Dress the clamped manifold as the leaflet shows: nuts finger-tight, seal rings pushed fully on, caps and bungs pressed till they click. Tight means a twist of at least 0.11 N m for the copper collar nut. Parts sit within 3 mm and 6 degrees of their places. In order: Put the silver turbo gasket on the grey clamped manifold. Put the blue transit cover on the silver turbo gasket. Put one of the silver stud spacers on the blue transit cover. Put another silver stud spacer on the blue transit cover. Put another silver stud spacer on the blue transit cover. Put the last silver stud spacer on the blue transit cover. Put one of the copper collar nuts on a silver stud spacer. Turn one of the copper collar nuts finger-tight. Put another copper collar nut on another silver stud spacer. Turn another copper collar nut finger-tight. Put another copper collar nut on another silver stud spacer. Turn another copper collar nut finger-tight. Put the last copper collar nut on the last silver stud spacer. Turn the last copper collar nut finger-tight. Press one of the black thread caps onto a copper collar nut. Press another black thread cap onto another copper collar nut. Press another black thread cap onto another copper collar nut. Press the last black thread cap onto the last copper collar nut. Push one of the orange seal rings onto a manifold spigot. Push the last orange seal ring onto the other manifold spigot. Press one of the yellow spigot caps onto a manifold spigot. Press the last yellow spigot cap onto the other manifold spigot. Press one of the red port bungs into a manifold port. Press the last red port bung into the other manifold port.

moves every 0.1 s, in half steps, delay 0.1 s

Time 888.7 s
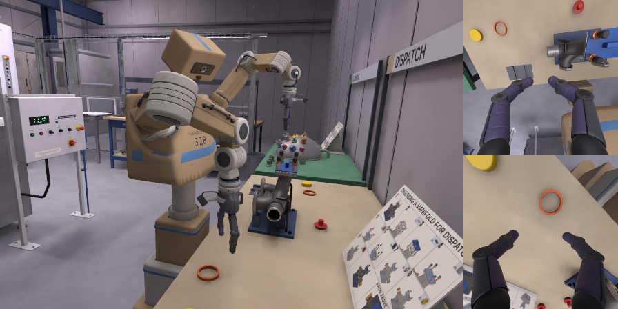C512 R499603429499600500466500594076t500453646i500546647e469505394 L564537573500600499469499405024t500521646i500480647e518465606

R447546507500510500500e483552483 L494526536503492500500
R453532505500508500500e487530490 L494518521
R470520504e493516495 L498508510500498500500
R483512504500502500500 L498502504
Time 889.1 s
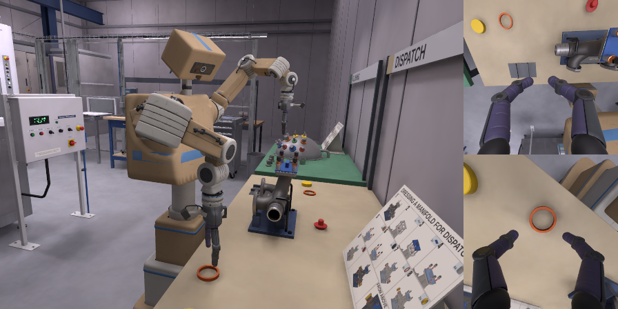C512 R489612430500600500473500596076t500453646i500546647e466515391 L563543580500600500474500403024t500521646i500480647e518468615

R493504504
hold
hold
hold
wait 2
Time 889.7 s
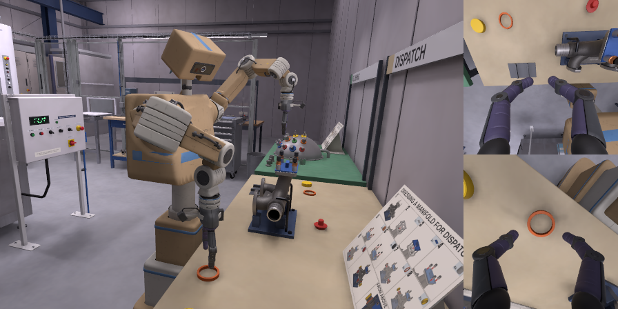C512 R487614431500600500474500596076t500453646i500546647e466517390 L563543580500600500475500403024t500521646i500480647e519469615

R500496503 L497498500
hold
R500498503
hold
hold
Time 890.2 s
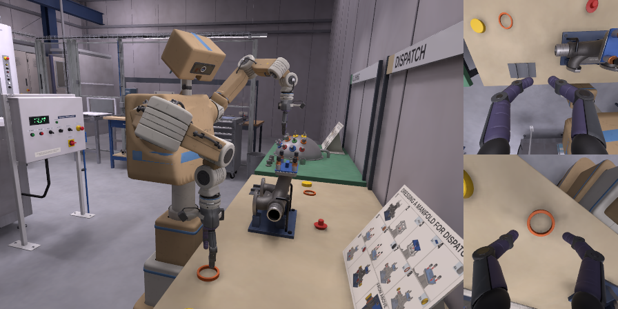C512 R488614431500600500474500596076t500453646i500546647e466517391 L563543580500600500475500403024t500521646i500480647e519468615

R498504501
R498514501e502520499
R497530503e504532499
R496540501e506534501
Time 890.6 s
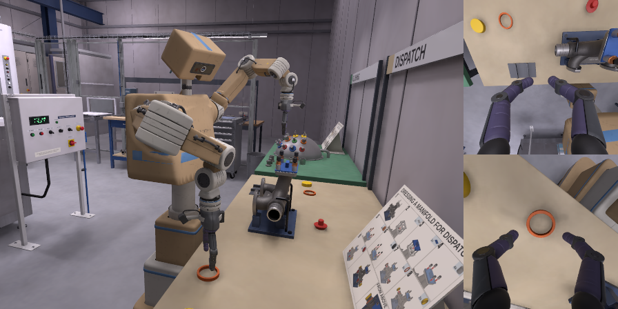C512 R488616431500600500474500596076t500453646i500546647e466519391 L563543580500600500475500403024t500521646i500480647e519468615

R497542500
R497536500t500505500i500495500 L498496501
R497522503
R497514503t500505500i500495500
